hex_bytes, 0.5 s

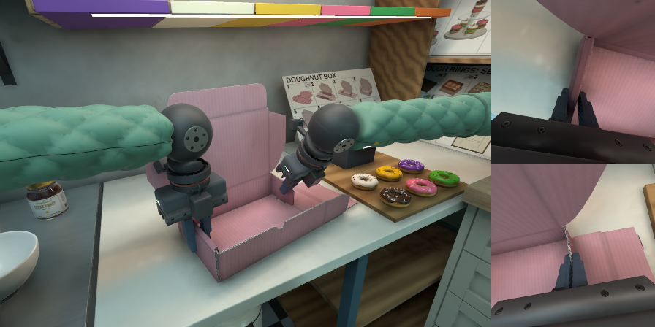R 85 310 544, -32 83 45, 82 1 57, 2. L -100 320 378, 0 100 1, 82 0 57, 17. Base. Camera 354, -2 40 91, 100 4 0

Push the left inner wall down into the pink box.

800800800800800800FFF7FE7B679C92C807854ADC800800800
